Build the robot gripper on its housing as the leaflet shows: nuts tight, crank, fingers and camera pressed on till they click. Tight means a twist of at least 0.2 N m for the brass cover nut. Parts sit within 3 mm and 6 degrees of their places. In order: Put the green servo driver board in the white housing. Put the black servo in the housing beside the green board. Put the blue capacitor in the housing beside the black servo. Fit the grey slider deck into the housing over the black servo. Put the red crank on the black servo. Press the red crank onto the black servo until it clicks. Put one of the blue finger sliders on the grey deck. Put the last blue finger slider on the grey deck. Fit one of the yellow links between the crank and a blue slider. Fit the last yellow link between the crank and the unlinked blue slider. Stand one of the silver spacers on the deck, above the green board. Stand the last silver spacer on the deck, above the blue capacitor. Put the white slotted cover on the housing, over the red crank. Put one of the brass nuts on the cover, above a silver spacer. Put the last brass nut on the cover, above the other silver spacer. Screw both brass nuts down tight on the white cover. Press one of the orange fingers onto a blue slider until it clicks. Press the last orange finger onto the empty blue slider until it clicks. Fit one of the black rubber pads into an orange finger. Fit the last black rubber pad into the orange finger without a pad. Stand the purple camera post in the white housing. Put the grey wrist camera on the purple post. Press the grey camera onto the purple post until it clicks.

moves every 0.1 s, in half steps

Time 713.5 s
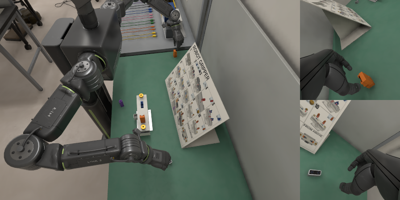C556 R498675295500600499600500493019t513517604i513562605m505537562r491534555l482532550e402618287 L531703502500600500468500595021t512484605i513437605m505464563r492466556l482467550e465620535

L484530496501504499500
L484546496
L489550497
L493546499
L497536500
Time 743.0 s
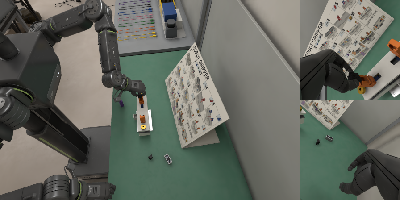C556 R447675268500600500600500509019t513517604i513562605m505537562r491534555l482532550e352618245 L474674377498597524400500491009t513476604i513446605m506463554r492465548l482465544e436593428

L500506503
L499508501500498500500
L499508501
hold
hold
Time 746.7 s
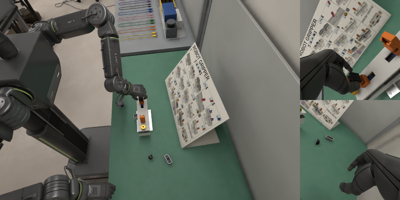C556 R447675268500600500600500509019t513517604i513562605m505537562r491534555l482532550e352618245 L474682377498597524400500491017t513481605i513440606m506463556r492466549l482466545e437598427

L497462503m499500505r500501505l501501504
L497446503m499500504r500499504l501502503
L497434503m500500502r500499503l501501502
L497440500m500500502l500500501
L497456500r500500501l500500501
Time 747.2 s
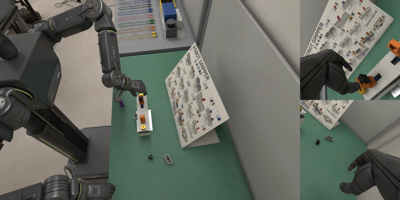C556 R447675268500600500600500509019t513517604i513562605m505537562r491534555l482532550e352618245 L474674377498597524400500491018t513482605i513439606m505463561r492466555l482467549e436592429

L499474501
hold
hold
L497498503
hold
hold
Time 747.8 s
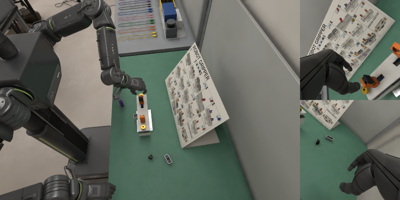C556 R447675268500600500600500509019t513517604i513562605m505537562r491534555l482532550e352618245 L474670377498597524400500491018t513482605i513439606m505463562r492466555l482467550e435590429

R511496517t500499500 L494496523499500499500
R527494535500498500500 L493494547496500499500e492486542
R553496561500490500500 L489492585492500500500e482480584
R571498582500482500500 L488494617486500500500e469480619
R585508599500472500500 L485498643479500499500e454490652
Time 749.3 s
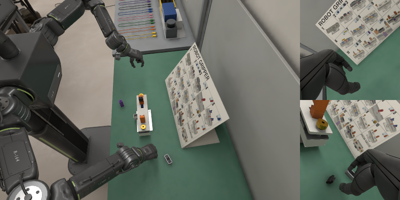C556 R485701309499600500581501559020t513516604i513562605m505537562r491534555l482532550e411623255 L469675430500600500400500491018t513482605i513439606m505463562r492466555l482467550e406603487

R509572511
R501546504
hold
hold
hold
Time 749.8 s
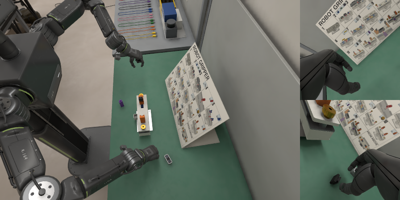C556 R486709310500600500579500561020t513516604i513562605m505537562r491534555l482532550e415627258 L469675430500600500400500491018t513482605i513439606m505463562r492466555l482467550e406603487

hold
hold
R497498500
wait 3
R493514507500502500500
R489530511e511510511
R487546513500504500500e517518517
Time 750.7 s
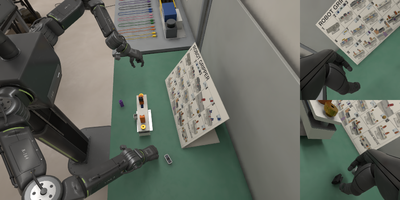C556 R485711311500600500580500560020t513516604i513562605m505537562r491534555l482532550e415627259 L469675430500600500400500491018t513482605i513439606m505463562r492466555l482467550e406603487

R492550509
R494544506
R497534503
R497522500
hold
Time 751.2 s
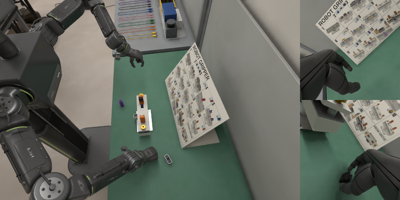C556 R484718312500600500580500559020t513516604i513562605m505537562r491534555l482532550e418631261 L469675430500600500400500491018t513482605i513439606m505463562r492466555l482467550e406603487

hold
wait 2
Rt500503500i500497500
Rt500505500i500495500
Ri500495500
Rt500504500i500495500
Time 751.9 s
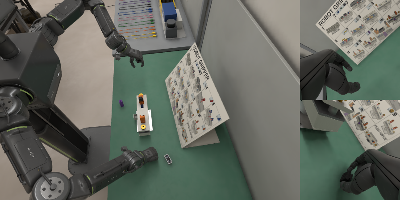C556 R484719311500600500580500559014t513520604i513558605m505537562r491534555l482532550e418631261 L469675430500600500400500491018t513482605i513439606m505463562r492466555l482467550e406603487

Rt500504500i500495500
Ri500495500
Rt500499500i500499500
Rt500504499i501495498m500500499
Rt500508498i501492497m500500497r500500498l501500498
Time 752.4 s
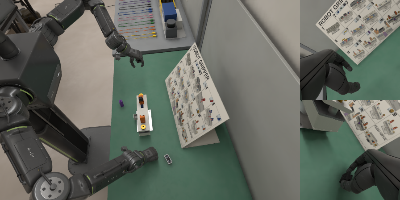C556 R484719311500600500580500559011t513522604i513554605m505537562r491534555l482532550e418631261 L469675430500600500400500491018t513482605i513439606m505463562r492466555l482467550e406603487

hold
Rm500500497r500500498l501500498
Ri501494499m500500497r500500498l501500498
Rr500500498
Rm500500497r500500498l500500498
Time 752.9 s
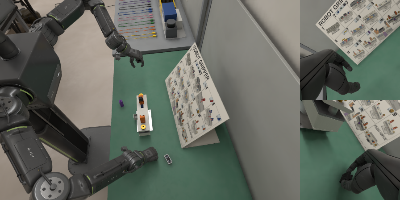C556 R484719311500600500580500559009t513523604i513553605m506537557r492534552l483532547e418631261 L469675430500600500400500491018t513482605i513439606m505463562r492466555l482467550e406603487

hold
R497494503m500500498r500500498
R497478503
R496454504500502500500t501507499r500501498l500501499
R496422510500508500500
R494394520500516500500
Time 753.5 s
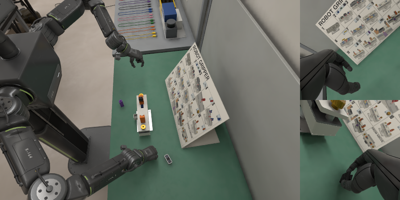C556 R484714312500600500581500559009t513523604i513553605m506537555r492535549l482533545e416629260 L469675430500600500400500491018t513482605i513439606m505463562r492466555l482467550e406603487

R492372534500526500500
R489364548500534500500
R486364565500540500500
R483368579500544500500e523472514
R481376593500546500500e543472528
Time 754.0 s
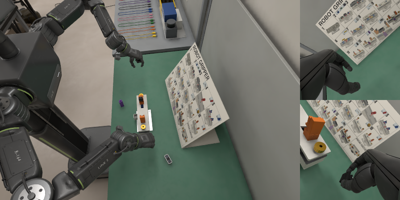C556 R482690321499600500591501541009t513523605i513553605m506537555r492535549l482533545e414623257 L469675430500600500400500491018t513482605i513439606m505463562r492466555l482467550e406603487

R478386605500546497500e562472548
R475402616499544499500 L497500500
R474416626499540499500
R472442627500532500500e591470593
R475468619500522500500e585462599
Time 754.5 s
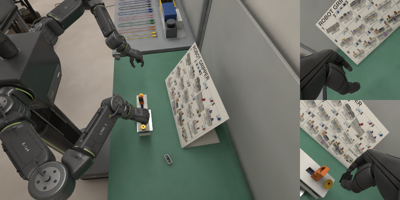C556 R479672342500600500599500514009t513523605i513553605m506537555r492535549l482533545e427619268 L469675430500600500400500491018t513482605i513439606m505463562r492466555l482467550e406603487

R479496589e563460582 Le503498497
R485516558500506500500e541466558
R492522528e523478537
R494520511e513480521
hold
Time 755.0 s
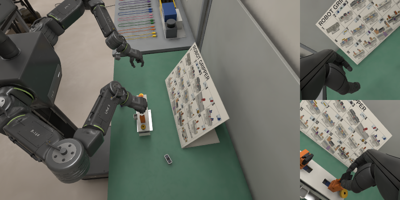C556 R476673354500600500600500508009t513523605i513553605m506537555r492535549l482533545e436613279 L469675430500600500400500491018t513482605i513439606m505463562r492466555l482467550e406603487

hold
hold
hold
hold
R500502497500502500500
R500506494500504500500e503492506 L499498499
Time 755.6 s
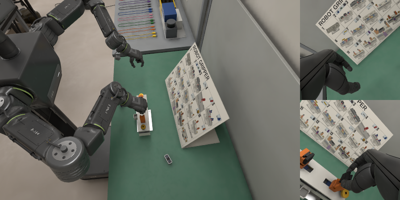C556 R476674354500600500600500508009t513523605i513553605m506537555r492535549l482533545e436612280 L469675430500600500400500491018t513482605i513439606m505463562r492466555l482467550e406603487

R500510494e504490507 Le503506497
R499510496500504500500e504486510
R499508499
hold
Rt502507498m500501499r500501499l500501499
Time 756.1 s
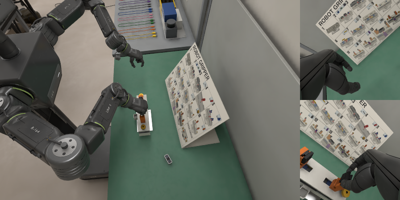C556 R476676354500600500600500506009t513523605i513553605m506537555r492535549l482534544e436610281 L469675430500600500400500491018t513482605i513439606m505463562r492466555l482467550e406603487

hold
hold
R499502499
R497504500
R496508499
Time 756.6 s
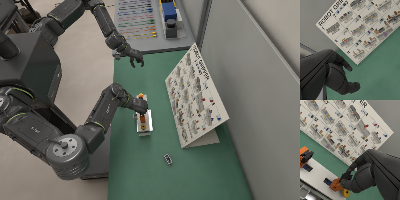C556 R476676354500600500600500506010t514523604i513554606m506538554r492536548l482534544e437610281 L469675430500600500400500491018t513482605i513439606m505463562r492466555l482467550e406603487

R496510499
R496510499
R499510499
hold
Rt499507499
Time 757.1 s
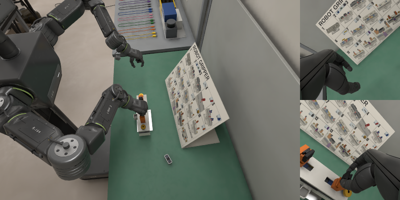C556 R476678354500600500600500506009t515524604i513554606m506538554r492536548l482534544e437611281 L469675430500600500400500491018t513482605i513439606m505463562r492466555l482467550e406603487

hold
hold
hold
R499496499
R497492497501498499500
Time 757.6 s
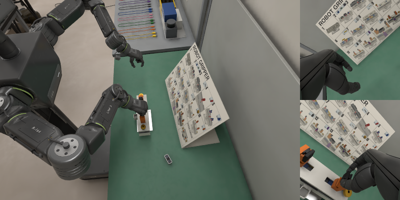C556 R476678354500600500600500506009t514523605i513554606m506538554r492536548l482534544e437611281 L469675430500600500400500491018t513482605i513439606m505463562r492466555l482467550e406603487

R497488497510498499500
R497486494520496500500
R497488492525498500500
R497492492525496500500
hold
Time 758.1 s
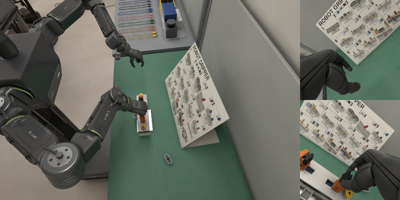C556 R476676353500599512600499508010t513523605i513554606m506538554r492536548l482534544e433612276 L469675430500600500400500491018t513482605i513439606m505463562r492466555l482467550e406603487

hold
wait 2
R497498500
hold
hold
R499498501493502501500
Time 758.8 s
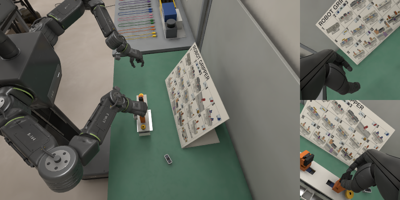C556 R476676353500599515600499508010t513523605i513554606m506538554r492536548l482534544e432613274 L469675430500600500400500491018t513482605i513439606m505463562r492466555l482467550e406603487

R499498504484502501500
R497498506479504502500e524480538
R497498506477504500500
R497496506483502500500
R497496503
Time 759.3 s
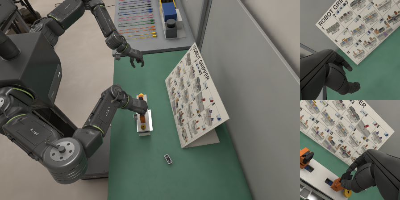C556 R476676354499600504600501506010t513523605i513554606m506538554r492536548l482534544e435610279 L469675430500600500400500491018t513482605i513439606m505463562r492466555l482467550e406604487

hold
hold
hold
hold
R499502499
R499506499
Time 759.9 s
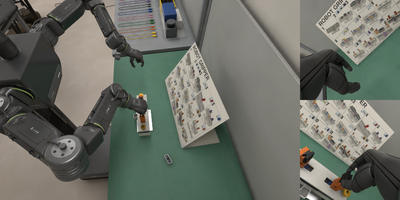C556 R476676354499600502600501507010t513523605i513554606m506538554r492536548l482534544e436610280 L469675430500600500400500491018t513482605i513439606m505463562r492466555l482467550e406604487

R500508497
hold
hold
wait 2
R497500500
R497502500
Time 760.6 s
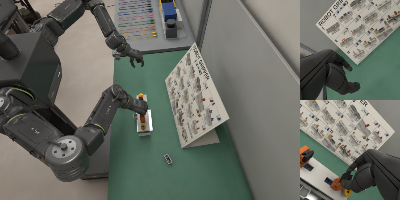C556 R476677354499600502600501507010t513523605i513554606m506538554r492536548l482534544e436610280 L469675430500600500400500491018t513482605i513439606m505463562r492466555l482467550e406604487

R497504500
R497504500
R497506500
hold
hold
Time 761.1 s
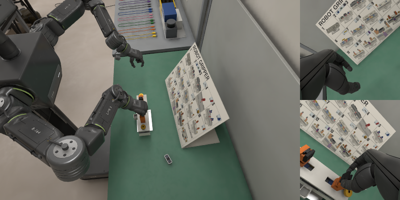C556 R476678354499600502600501507010t513523605i513554606m506538554r492536548l482534544e436611281 L469675430500600500400500491018t513482605i513439606m505463562r492466555l482467550e406604487

hold
R499500499
hold
hold
hold
R497506500
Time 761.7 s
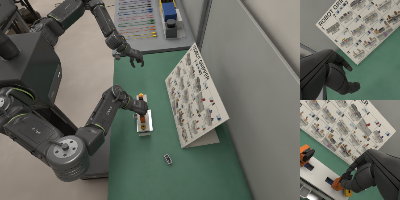C556 R476679354499600502600501507010t513523605i513554606m506538554r492536548l482534544e436611281 L469675430500600500400500491018t513482605i513439606m505463562r492466555l482467550e406604487

R496512499
R497520500
R499520499
R499518499
R499514499
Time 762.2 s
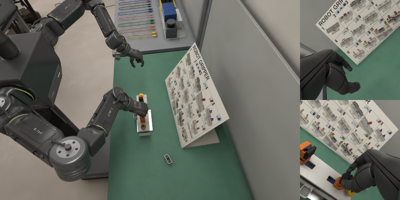C556 R476682354499600502600501507010t513523605i513554606m506538554r492536548l482534544e437613281 L469675430500600500400500491018t513482605i513439606m505463562r492466555l482467550e406604487

hold
R497504500
hold
hold
Rt500505498i500495498
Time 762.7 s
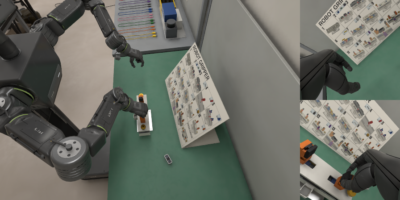C556 R476683354499600502600501507010t513523605i513554606m506538554r492536548l482534544e437614281 L469675430500600500400500491018t513482605i513439606m505463562r492466555l482467550e406604487

Rt500502500i500498500
Rt500499500i500501500
Rt500499500
Rt500498500i500502500
R499498499t500497500i500502500
R499494499t500495500i500506500m500500501r500500501l500500501
R499486499t500497500i500505500m500499504r500500503
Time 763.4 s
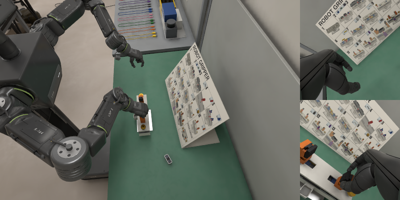C556 R476683354499600502600501507014t513520605i513557606m506538554r492536548l482534544e437614281 L469675430500600500400500491018t513482605i513439606m505463562r492466555l482467550e406604487

R499474499i500503500m500499506l500499504
R497462500m500499506r500498505
R497446500r500498503l500500503e497466500
R497436497m500500502r500499503l500500501
R497442489l500500501
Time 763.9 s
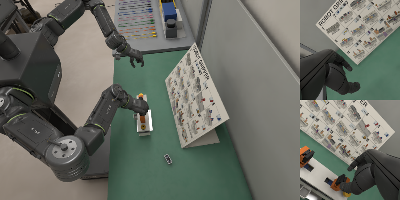C556 R476676354499600502600501507018t513518605i513561606m506536561r492534554l482534548e436610280 L469675430500600500400500491018t513482605i513439606m505463562r492466555l482467550e406603487

R498458479m500500501r500500502
Rl500500501
Rl501499502
R499496493
hold
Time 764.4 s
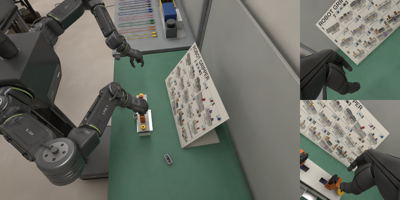C556 R476671351499600502600501507018t513518605i513561606m506536562r492534556l482533550e434607277 L469675430500600500400500491018t513482605i513439606m505463562r492466555l482467550e406603487

hold
hold
R482496516 L485494524
R465494536500494500500e516482530 L473490552e441524540
R439496567500482500500e524472547 L459492584
R418500591499468499500e531476562 L451496601
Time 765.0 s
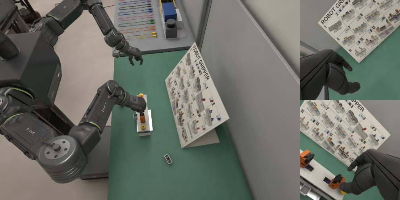C556 R474670354499600502600501508018t513518605i513561606m506536562r492534556l482533550e435605280 L467674433500600500400500491018t513482605i513439606m505463562r492466555l482467550e400605492

R400512609499452499500e536488572 L454502595
R393524616497438500500 L462506575
R390544616499428501500 L476506544e451522519
R394560612500424500500e536550575 L487504521e475514509
R400584604500424500500e531570576 Le492510503
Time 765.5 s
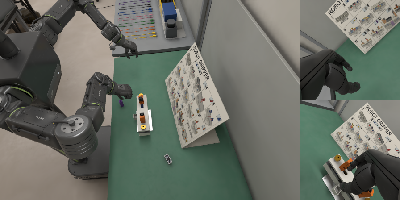C556 R454675376499600499589501545018t513518605i513561606m506536562r492534556l482533550e442606294 L460675449500600500400500492018t513482605i513439606m505463562r492466555l482467550e385610499

R411602592501428499500e527582575
R428616572501440499500e517588565
R446618551503454500500e509586548
R468602530
R482580513
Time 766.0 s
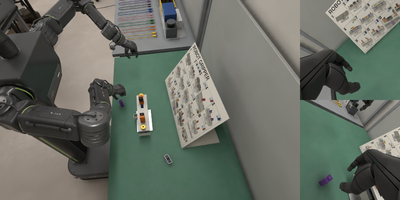C556 R442695390500600499567501574018t513518605i513561606m506536562r492534556l482533550e446621306 L460675449500600500400500491018t513482605i513439606m505463562r492466555l482467550e384611499

R490550504
hold
hold
hold
hold
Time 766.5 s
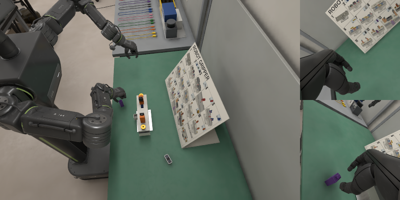C556 R441702391500600500565500576018t513518605i513561606m506536562r492534556l482533550e446626307 L460675449500600500400500491018t513482605i513439606m505463562r492466555l482467550e384611499

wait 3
R499500496 L499498496
hold
hold
R500498497 L499498496
R500498497
hold
hold
R497498497500512500500
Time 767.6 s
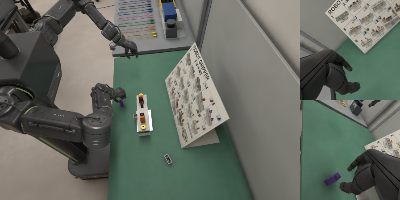C556 R441702391500600500565500576018t513518605i513561606m506536562r492534556l482533550e445626307 L460675449500600500400500491018t513482605i513439606m505463562r492466555l482467550e384611499

R496498496500526500500
R494498497500542500500e499526518
R494500497499550499500
R496502499500548497500
R497502497500538497500
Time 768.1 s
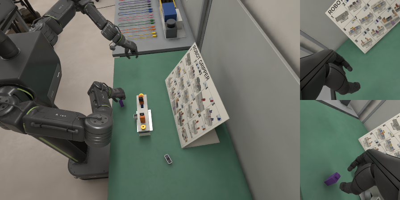C556 R440702391500600500581500559018t513518605i513561606m506536562r492534556l482533550e445631310 L460675449500600500400500491018t513482605i513439606m505463562r492466555l482467550e384611499

R497502497501524499500
hold
R497500497500506500500
hold
hold
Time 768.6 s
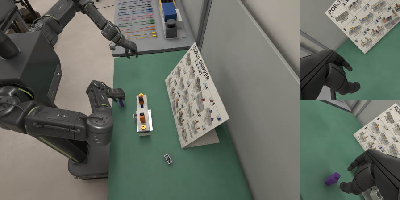C556 R440702391500600500587500550018t513518605i513561606m506536562r492534556l482533550e445633311 L460675449500600500400500491018t513482605i513439606m505463562r492466555l482467550e384611499

hold
R493514507500502500500
R489530514
R489544514e494528528
R490550510500502500500
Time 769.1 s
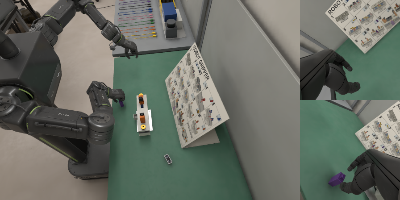C556 R439707392500600500587500549018t513518605i513561606m506536562r492534556l482533550e444636314 L460675449500600500400500491018t513482605i513439606m505463562r492466555l482467550e384611499

R494544503
R497534500
R497520497
hold
hold
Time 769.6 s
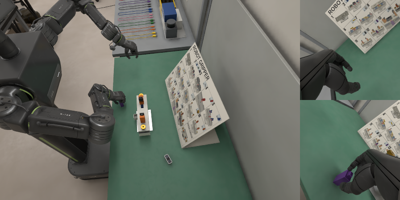C556 R439712393500600500588500548018t513518605i513561606m506536562r492534556l482533550e443640315 L460675449500600500400500491018t513482605i513439606m505463562r492466555l482467550e384611499

hold
hold
R499500499t500506500i500494500
hold
Rt500506500i500493500
Rt500505500i500493500
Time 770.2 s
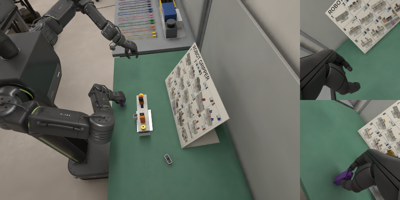C556 R439712393500600500588500548009t513524605i513555606m506536562r492534556l482533550e443640315 L460675449500600500400500491018t513482605i513439606m505463562r492466555l482467550e384611499

Rt500504500i501493500
Rt500503499i501495499
Rt500508497i501492497m500500498r500500498l500500498
Rt501510496i501491496m500500497
Rt501512497i501490497r500500497l501500498
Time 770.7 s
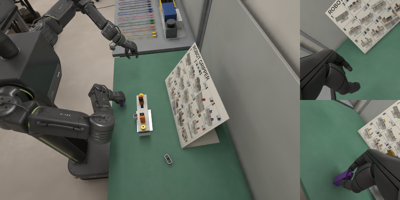C556 R439712393500600500588500548007t513524604i513552605m506536560r492534554l482533549e443640315 L460675449500600500400500491018t513482605i513439606m505463562r492466555l482467550e384611499

Rm500500497l501500498
Rt501510498r500500498
Ri502489497m500500497r500500498l500500498
hold
Rm500500497r500500498l500500498
hold
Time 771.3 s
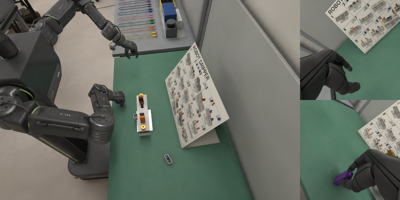C556 R439712393500600500588500548007t513525605i513552606m506537556r492533551l483533546e443640315 L460675449500600500400500491018t513482605i513439606m505463562r492466555l482467550e384611499

Rm500500498r500500498l500501498e494514492
Re483542477
Re467570465
Rm500501499r499501499l500501499e455588458
R497498497e447592459
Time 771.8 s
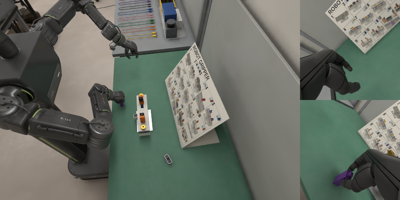C556 R439712393500600500588500548007t513525605i513552606m506537554r492533549l482534544e440648311 L460675449500600500400500491018t513482605i513439606m505463562r492466555l482467550e384611499

R500482494501496499500e462562465
R503460492501490499500e490510473
R511430483501472499500r500501499l500501499e521444462
R522408472500450500500e535398442
R534402457500430500500e528380415
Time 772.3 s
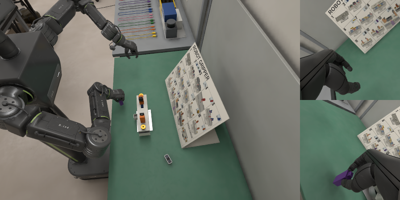C556 R440706392500600500584500555008t513525605i513552606m506538553r491535548l482535543e438648304 L460675449500600500400500491018t513482605i513439606m505463562r492466555l482467550e384611499

R544406447499416501500e514378401 L497498497
R551416438500410500500e500378401
R555428433501406501500
R562440426501406501500
R570450423504410501500
